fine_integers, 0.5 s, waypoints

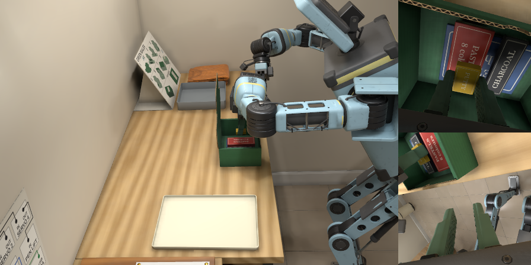R 440 -134 155, -10 61 -78, -3 -79 -61, 24. L 513 34 78, 17 3 -98, -18 98 0, 28. Base. Camera 266 1580 970, 23 -84 -50, -97 -22 -7
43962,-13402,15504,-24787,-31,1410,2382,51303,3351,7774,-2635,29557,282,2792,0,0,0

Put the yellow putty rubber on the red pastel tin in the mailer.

43988,-13387,15515,-24777,-35,1402,2382,51372,3421,3937,-2628,29537,244,3,20,-13,-6
